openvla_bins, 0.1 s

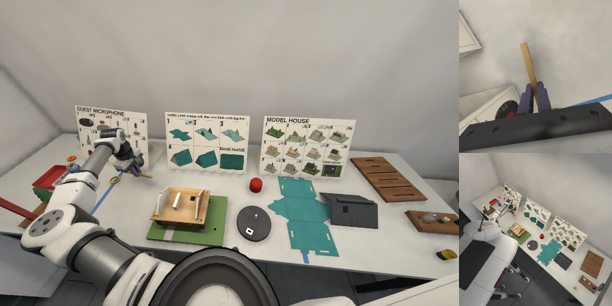R -449 97 746, 0 71 70, -24 68 -69, 9. Base. Camera 650, 0 -71 -70

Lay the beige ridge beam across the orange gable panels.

133 125 122 126 127 127 0 128 128 128
